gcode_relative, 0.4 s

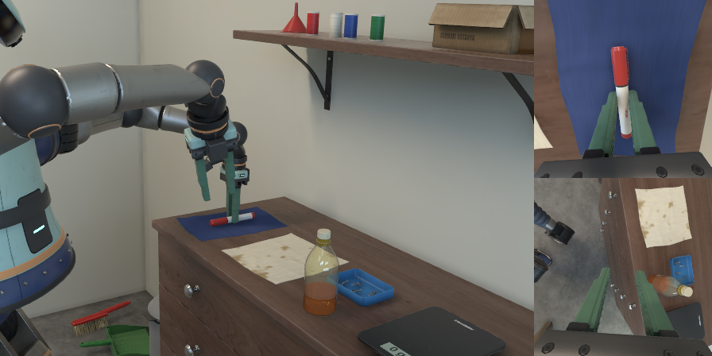R 450 91 253, 0 43 -90, 85 48 23, 37. L 355 591 19, 0 -1 -100, -71 71 -1, 15. Camera 727 -935 581, -17 95 -28, 98 19 3

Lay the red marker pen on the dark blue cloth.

T2 G91 G1 X-0.2 Y0.0 Z-0.4 A0.0 B0.0 C0.0 S30.4
